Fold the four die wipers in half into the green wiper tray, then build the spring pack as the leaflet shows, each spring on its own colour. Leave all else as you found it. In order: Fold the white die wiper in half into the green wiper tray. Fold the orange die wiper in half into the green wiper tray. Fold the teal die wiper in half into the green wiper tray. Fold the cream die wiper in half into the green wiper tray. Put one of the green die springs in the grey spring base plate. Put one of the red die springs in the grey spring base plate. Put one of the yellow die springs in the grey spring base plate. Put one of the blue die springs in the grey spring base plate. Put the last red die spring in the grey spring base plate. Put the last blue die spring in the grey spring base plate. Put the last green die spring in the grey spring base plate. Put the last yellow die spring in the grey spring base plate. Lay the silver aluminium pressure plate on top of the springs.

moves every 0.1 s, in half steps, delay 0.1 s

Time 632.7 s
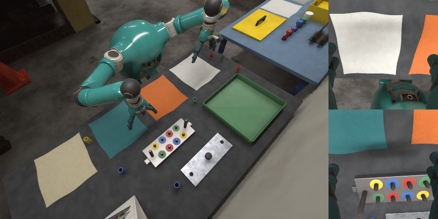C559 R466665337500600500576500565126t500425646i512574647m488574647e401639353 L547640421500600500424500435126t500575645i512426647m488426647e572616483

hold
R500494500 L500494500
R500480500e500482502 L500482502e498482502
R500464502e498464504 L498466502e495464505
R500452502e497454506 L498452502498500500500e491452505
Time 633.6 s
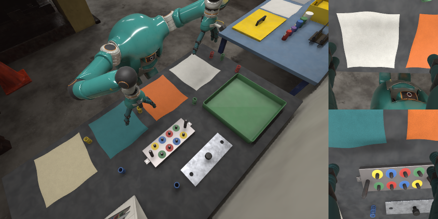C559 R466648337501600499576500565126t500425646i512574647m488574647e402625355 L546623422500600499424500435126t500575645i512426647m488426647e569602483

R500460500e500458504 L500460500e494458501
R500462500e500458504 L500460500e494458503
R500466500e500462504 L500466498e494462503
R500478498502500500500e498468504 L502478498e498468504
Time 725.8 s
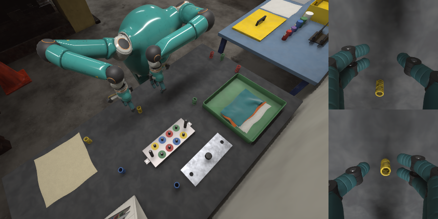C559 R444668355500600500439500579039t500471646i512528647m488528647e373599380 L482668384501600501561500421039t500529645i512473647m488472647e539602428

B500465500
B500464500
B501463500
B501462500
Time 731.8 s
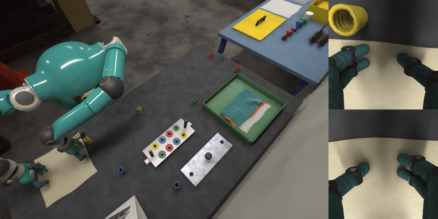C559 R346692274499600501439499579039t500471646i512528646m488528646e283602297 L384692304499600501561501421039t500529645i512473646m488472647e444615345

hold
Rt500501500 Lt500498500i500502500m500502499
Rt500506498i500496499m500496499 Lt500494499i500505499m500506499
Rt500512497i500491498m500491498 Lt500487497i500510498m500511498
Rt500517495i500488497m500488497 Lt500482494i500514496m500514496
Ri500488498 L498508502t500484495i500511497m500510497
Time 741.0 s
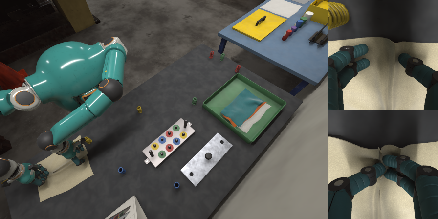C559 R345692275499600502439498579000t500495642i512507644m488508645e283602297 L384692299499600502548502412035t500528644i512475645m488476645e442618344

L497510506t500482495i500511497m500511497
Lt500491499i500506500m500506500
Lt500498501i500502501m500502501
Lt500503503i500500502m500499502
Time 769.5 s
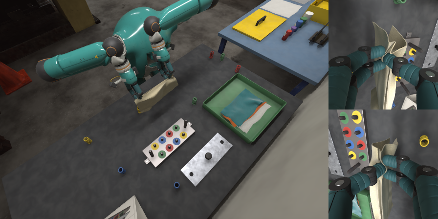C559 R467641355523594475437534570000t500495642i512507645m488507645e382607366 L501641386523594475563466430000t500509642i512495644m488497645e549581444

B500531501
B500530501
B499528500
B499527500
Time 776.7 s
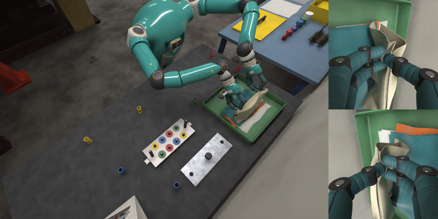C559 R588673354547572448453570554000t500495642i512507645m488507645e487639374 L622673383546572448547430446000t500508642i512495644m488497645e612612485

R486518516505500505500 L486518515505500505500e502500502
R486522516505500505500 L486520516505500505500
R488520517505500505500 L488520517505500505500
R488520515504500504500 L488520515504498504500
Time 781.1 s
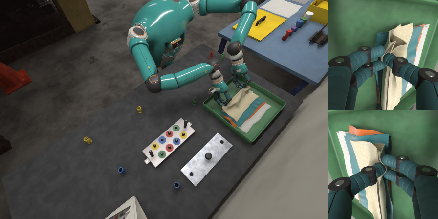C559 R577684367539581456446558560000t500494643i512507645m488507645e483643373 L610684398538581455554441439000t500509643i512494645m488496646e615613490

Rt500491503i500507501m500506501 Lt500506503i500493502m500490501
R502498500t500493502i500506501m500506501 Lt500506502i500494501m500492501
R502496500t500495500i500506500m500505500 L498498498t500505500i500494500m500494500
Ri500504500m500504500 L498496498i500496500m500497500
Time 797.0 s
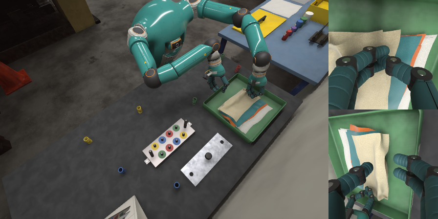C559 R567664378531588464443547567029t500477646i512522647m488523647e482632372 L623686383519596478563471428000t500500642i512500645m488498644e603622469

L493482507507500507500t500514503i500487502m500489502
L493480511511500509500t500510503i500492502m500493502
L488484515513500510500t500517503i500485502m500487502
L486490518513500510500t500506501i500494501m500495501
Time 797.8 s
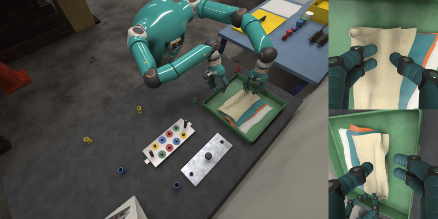C559 R567664378531588464443547567029t500477646i512522647m488523647e482632372 L618682389507599492566490425020t500519645i512482647m488482647e600621467

L495516507504500502500t500507500i500492500m500492500
L498524504t500503500i500497500m500497500
L500526500t500506500i500494500m500495500
L502524500t500503500i500497500
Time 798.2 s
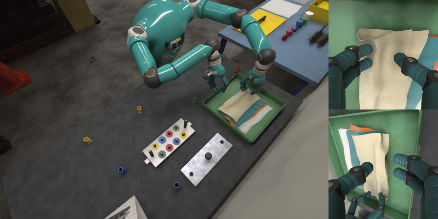C559 R567664378531588465443547567029t500477646i512522647m488523647e482632372 L616686390505600494566492425033t500526646i512476647m488476647e601623467

L500518498t500504500i500495500m500495500
L500514498t500503500
L502508496t500504500i500495500m500495500
L504506496t500504500i500496500
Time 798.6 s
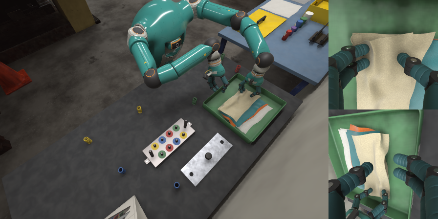C559 R567664378531588464443547567029t500477646i512522647m488523647e482632372 L617689390505600494566492425041t500530645i512472647m488471647e600625466

L504504496t500506500i500493500m500495500
L504504496t500506500
L504504496502500502500t500508500i500491500m500495500
L504504496t500507500i500492500m500496500
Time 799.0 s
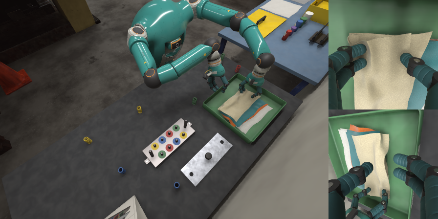C559 R567664378531588464443547567029t500477646i512522647m488523647e482632372 L618690389504600495566493425053t500536645i512466646m488466647e598626465

L502504496t500508500i500490500m500495500
L502502496t500508500i500490500m500495500
L504502496t500507500i500490500m500495500
L504504496t500508499i500489500m500494500
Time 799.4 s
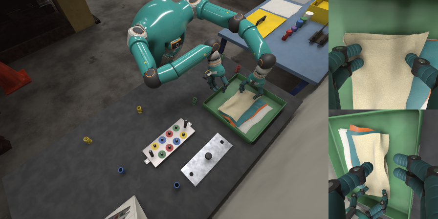C559 R567664378531588464443547567029t500477646i512522647m488523647e482632372 L619689388504600495566494425068t500544645i512458646m488461647e597626463

L502504496i500491500
L502502496502500500500t500505499i500491500m500495500
L502496496t500500501m500496500
L502486496i500493500m500495500
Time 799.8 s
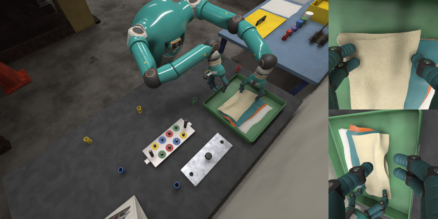C559 R567664378531588464443547567029t500477646i512522647m488523647e482632372 L619689388504600496566495425081t500550645i512450646m488455647e594627461

L500474498498500500500t500498501i500498501m500497500
L498466500i500504501m500499500
L499462506t500499500i500506501
L496462514
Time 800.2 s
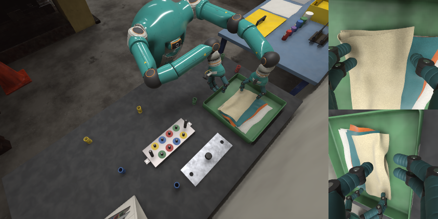C559 R567664378531588464443547567029t500477646i512522647m488523647e482632372 L619684387504600495566494425081t500549646i512449647m488453647e595623462

L495456524i500503500
L492448533t500498500i500503500m500501500
L493452543502500502500t500496500i500503500m500504500
L494460552504500502500t500498500m500503500
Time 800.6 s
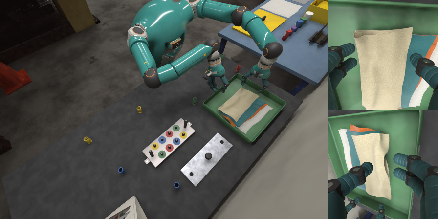C559 R567664378531588465443547567029t500477646i512522647m488523647e482632372 L618672395504600496566494425076t500547645i512454647m488454647e603615471

L493468562504502502500t500496500i500504500m500505500
L492472572504502504500t500487499i500511499m500511499
L493480574504502504500t500501500i500501500m500502500
L494486572505502505500t500492499i500508499m500507499
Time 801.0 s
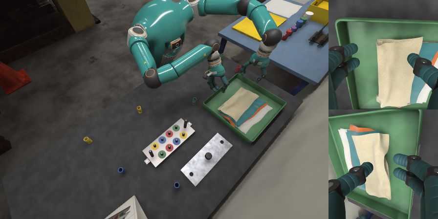C559 R567664378531588465443547567029t500477646i512522647m488523647e482632372 L616667408502600498565497424062t500539645i512460647m488461646e612610486

L495494558t500503500i500498500m500497500e520482551
L497498540i500499500e514488538
L497500522
hold
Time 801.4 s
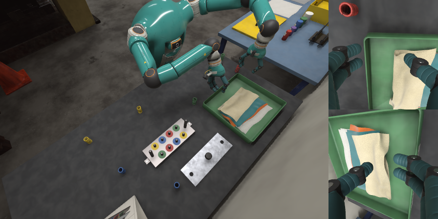C559 R567664378531588465443547567029t500477646i512522647m488523647e482632372 L615665419501600499565499424064t500541645i512460647m488460646e615607495

hold
hold
hold
R490500501504502502500t500499500i500501500m500501500 L501500506i500501500m500500501
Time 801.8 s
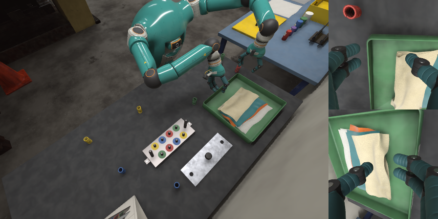C559 R567664378531588464443547567029t500477646i512522647m488523647e482632372 L615665419500600500565499424065t500541645i512459647m488459646e615607494

R478500499509504505500t500497500i500502500m500502500 L502500516t500499500m500501500
R468500498513508508500 L501502526t500495500i500503500m500504500
R458502497515510510500t500497500i500503500m500503500 L502502532t500497500i500503500m500503500
R452504496519510512500t500498500i500503500m500503500e473492493 L502504536t500495500i500504500m500504500
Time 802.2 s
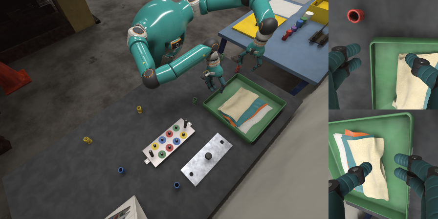C559 R560664378524593471444538574034t500474646i512524647m488525647e478632370 L615666424501600500565499424060t500538645i512461647m488461646e617607500

R450506498520512514500t500497500i500504500m500504500e469484492 L502508538t500489499i500509499m500509499
R450508498522512515500t500497500e471488493 L502512538t500498500i500502500m500502500
R450514498522512515500t500497500i500503500m500503500e469492492 L502514536t500493499i500506499m500506499
R450516496522514515500t500497500i500503500m500503500e470494495 L500512532t500503501i500499501m500499501
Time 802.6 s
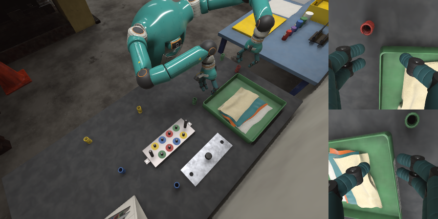C559 R548667378512598485448519583041t500470646i512528647m488528647e472629369 L616668433501600500565499424049t500533645i512466646m488466646e620607508

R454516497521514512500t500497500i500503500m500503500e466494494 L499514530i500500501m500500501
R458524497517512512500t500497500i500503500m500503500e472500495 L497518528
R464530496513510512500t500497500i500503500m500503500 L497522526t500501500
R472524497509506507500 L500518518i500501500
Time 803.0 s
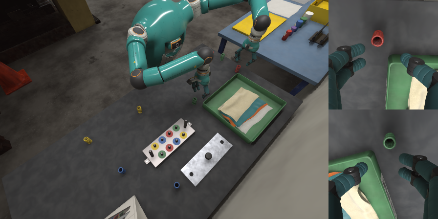C559 R540671378503600496454505589046t500468646i512531647m488531647e466630368 L615671438501600500565499424051t500534646i512466647m488466647e621608514

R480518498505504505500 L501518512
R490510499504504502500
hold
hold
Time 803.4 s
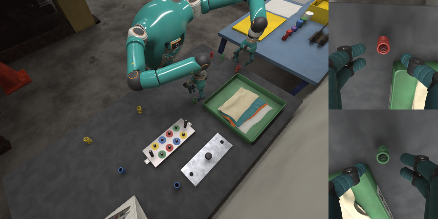C559 R536674377500600500458500591049t500466646i512533647m488533647e463631367 L615674441501600500565499424051t500534646i512467647m488466647e621609515

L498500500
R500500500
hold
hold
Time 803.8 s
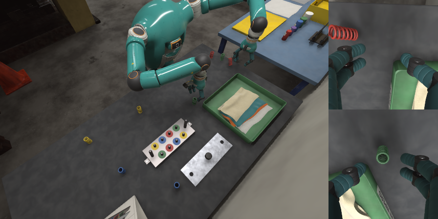C559 R536674377500600500458500591049t500466646i512533647m488533647e463631367 L615674441500600500565499424050t500534646i512467647m488466647e621609515

hold
R500504498 L500498500502506502500
R498508496 L500496498502512502500
R498512498 L500494498504518502500
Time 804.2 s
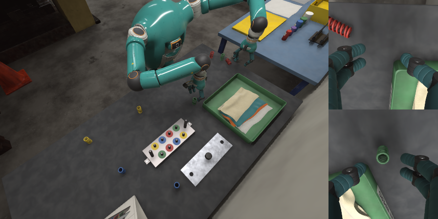C559 R536675377500600500458500591049t500466646i512533647m488533647e463631367 L615674440499600500562501422050t500534646i512467647m488466647e621609515

R498516500 L500492500505524505500
R500520500 L500492502505528505500
R500522500 L498492504505530505500
R500522500 L498492502505532507500
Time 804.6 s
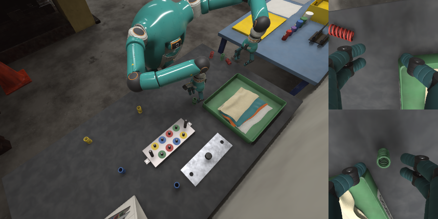C559 R536678377500600500458500591049t500466646i512533647m488533647e463633367 L615672441497600504547505412050t500534646i512467647m488466647e621610513

R500520498 L498492502505532507500
R500518498 L496494502505532505500e497494492
R500516500 L498494504505530505500
R500514500 L498494504505532505500
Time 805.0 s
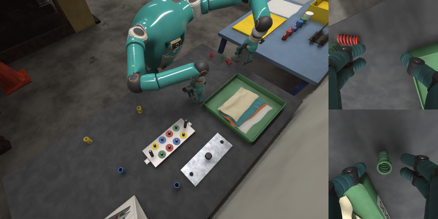C559 R536683377500600500458500591049t500466646i512533647m488533647e462635367 L614670441494599510521511403050t500534645i512467647m488466647e621609510

R500512502 L497498506505532505500
R500508500 L496498504505532507500
R500506500t500504500i500495500m500495500 L496498504505532507500
Rt500505500 L496498504505532505500
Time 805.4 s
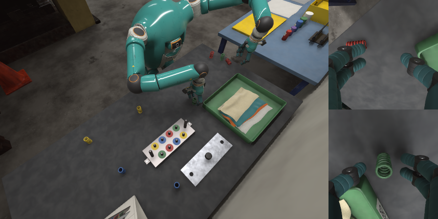C559 R536685377500600500457500591048t500467646i512532647m488532647e462636367 L613670442493599516496515401050t500534645i512467647m488466647e620610508

Rt500505500i500494500m500494500 L495498505505530505500
R500500500t500506500i500494500m500494500 L495498505505530505500
Rt500506500i500494500m500494500 L496500504505532505500
Rt500506500i500494500m500494500 L496500504505532509500
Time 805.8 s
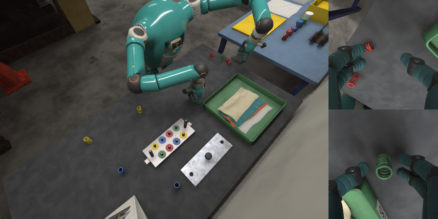C559 R536685377500600500457500591036t500473646i512526647m488526647e462636367 L612669444493598521475518405050t500534645i512467647m488466647e620611506

Rt500506500i500494500m500494500 L495502505505530511500
Rt500506500i500494500m500494500 L495504505505530511500
Rt500506500i500494500m500494500 L495504507505530513500
Rt500506500i500494500m500494500 L495506507505530513500e499504492
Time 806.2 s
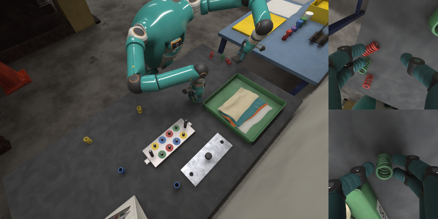C559 R536685377500600500458500591022t500480646i512519647m488519647e462636367 L611670445491596526452519415050t500534645i512467647m488466647e620612504

Rt500503500i500494500m500494500 L497506508505530513500e499502494
Rt500500499i500494499m500499499 L497506508505530513500e499504492
Rt500503499i500498499m500497499 L495508509505530513500
Rt500508498i500498499m500495498 L495510509505528513500
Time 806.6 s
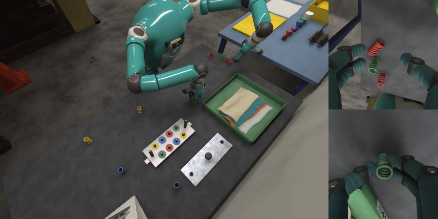C559 R536685377500600500458500591017t500481646i512513647m488517647e462636367 L610671447489594532432516429050t500534645i512467647m488466647e620613503

Rt500510497i500498499m500494498 L495512509505528513500
Rt500508497i500497499 L495514511505530513500
Rm500493498 L497514512505530513500e500500496
L497514512505530513500e499492494
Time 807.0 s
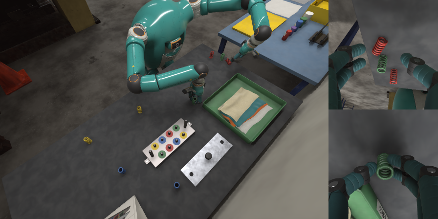C559 R536685377500600500458500591015t500483646i512514647m488517647e462636367 L609674449487592538416510446050t500534645i512467647m488466647e620615502

L495514509503530512500e499496494
L495514509503526512500
L495514509505524511500
L497510508503518508500
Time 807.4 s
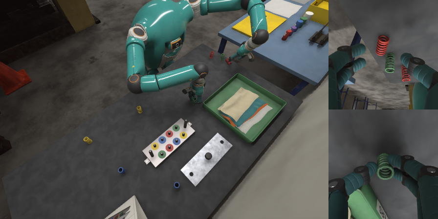C559 R536685377500600500458500591015t500483645i512514647m488517647e462636367 L608677452487589543405502468050t500534645i512467647m488466647e620616501

L498508504501514506500e498498496
L500504502e498492498
hold
L500502502
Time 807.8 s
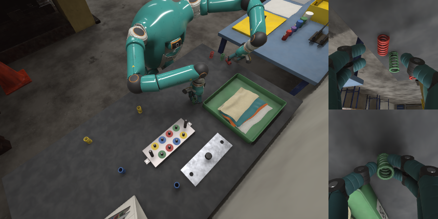C559 R536685377500600500458500591015t500483645i512514647m488517647e462636367 L608678453488589545403500474050t500534645i512467647m488466647e619615500

L500500500500500500500
hold
R500494500 L500504502
R502488500 L500508504
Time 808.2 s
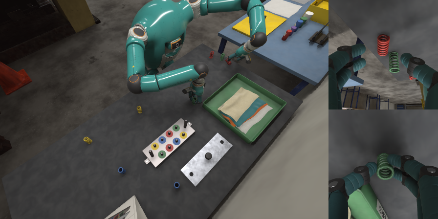C559 R536684377500600500457500591015t500483645i512514647m488517647e462636367 L607679453488588545403500474050t500534645i512467647m488466647e619615500

R502478500 L499514508
R500472500 L497518510
R498466500 L497520512
R498464502500498500500 L497522512
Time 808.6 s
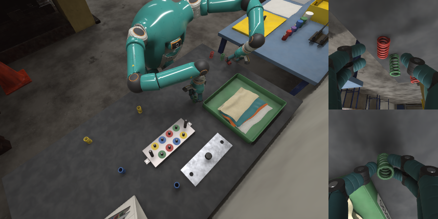C559 R536679377501600500458500591015t500483645i512514647m488517647e463633367 L607682455488588545403500474050t500534645i512467647m488466647e620617502

R498464502 L499524512
R496466500500496502500 L499524512
R496466502e502478500 L497522512
R496466504500498500500e494466501 L497518510
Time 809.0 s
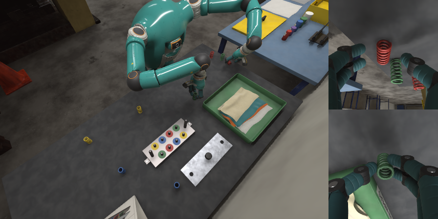C559 R535670377500600500455500589015t500483645i512514647m488517647e463629367 L606688458488588545403500474050t500534645i512467647m488466647e621619504

R492464503500498500500e492464501 L497516508
R490464501500496500500e492470501 L497512506
R488470503e494482501 L499510506
R490468501500498500500e494482501 L502502502t500496500i500505500m500505500
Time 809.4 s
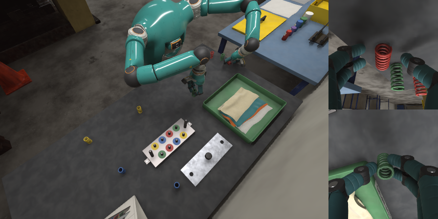C559 R533664378500600500453500589015t500483645i512514647m488517647e461623368 L606690459488589545403500474050t500534645i512467647m488466647e621620505

R492478501500498500500e494484501 L500504502t500495500i500506500
R494486501e496486502 Lt500495500i500506500m500506500
R498490500e498488502 Lt500495500i500506500m500506500
Re500498500 Lt500495500i500506500m500506500
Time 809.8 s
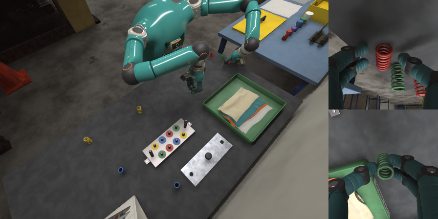C559 R532660378500600500453500588015t500483645i512514647m488517647e460620368 L606690459488589545404500474038t500528646i512472647m488473647e622620505

R500500500 Lt500495500i500506500m500506500e498494498
Lt500495500i500507500m500506500
Lt500495500i500506500m500506500
Lt500495500i500506500m500506500
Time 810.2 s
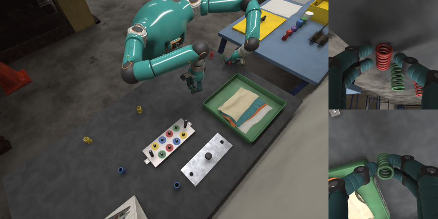C559 R532660378500600500453500588015t500483645i512514647m488517647e460619368 L606690459488589545403500474027t500523646i512478647m488479647e621619504

Lt500495500i500506500m500506500
Lt500495500i500507500m500506500
Lt500495500i500507499m500506500
Lt500500499i500508499m500501499
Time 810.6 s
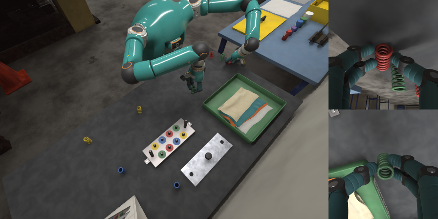C559 R532660378500600500453500588015t500483645i512514647m488517647e460619368 L606690459488589545404500474019t500518646i512480648m488484648e621619504

Rt500506498i500496498m500492497 Lt500501500i500508499
Lt500495498i500504498m500505498
Lt500491498i500505498m500507499
Lt500488496i500507497m500508498
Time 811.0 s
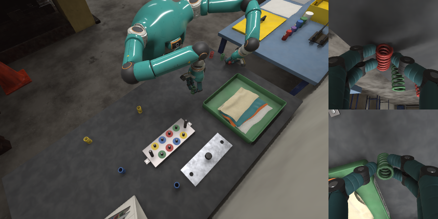C559 R532660378500600500453500588015t500483646i512513646m488517647e460619368 L606690459488589545404500474018t500518646i512482647m488485647e621619504

hold
Lm500508497
L500500500t500491497i500508497
L500494500
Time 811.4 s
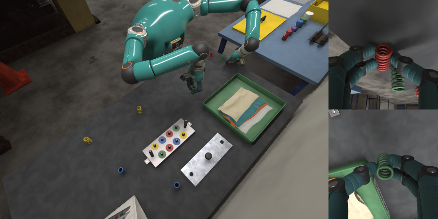C559 R532660378500600500453500588015t500483646i512513646m488517647e460619368 L606690459488588545403500474017t500517645i512482647m488485647e621619504

L500488498
L500480496t500493498i500505499m500506499
L501474494i500506498m500504499
L501470492
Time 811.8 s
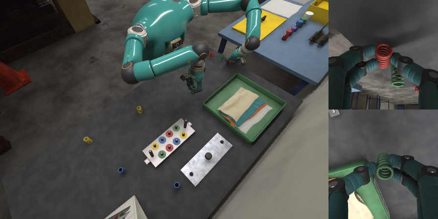C559 R532660378500600500453500588015t500483646i512513646m488517647e460619368 L606686458488589545403500474016t500517646i512482647m488486647e621618504

L501466490
L499466488
L498468486
L498470484
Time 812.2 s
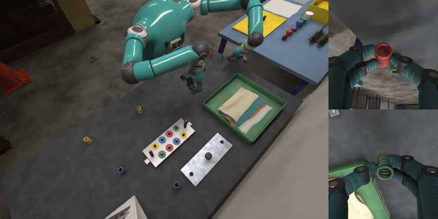C559 R532660378500600500453500588015t500483646i512513646m488517647e460619368 L606679456488589545404500474016t500518646i512482647m488486647e620615503

L498472484
L496474485
L496476485e489480487
Ri500498499 L495482487e489476487
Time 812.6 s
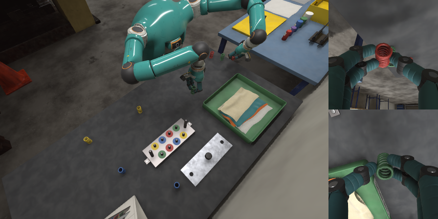C559 R532660378500600500453500588015t500483646i512513646m488517647e460619368 L605673452488589545404500474016t500518646i512482647m488486647e619612500

L497488492e493484491
L498492496e496490498
hold
hold
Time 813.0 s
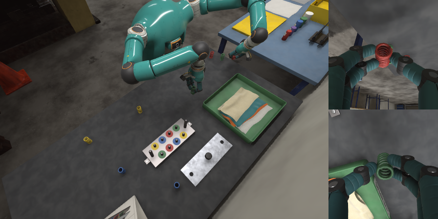C559 R532660378500600500453500588015t500483646i512514646m488517647e460619368 L605672451488589545404500474016t500518646i512482647m488486647e618610499

hold
Rt500507498i500497499m500491497 L498494496496498498500
L497488490490496497500
Ri500496499 L494480485485496494500
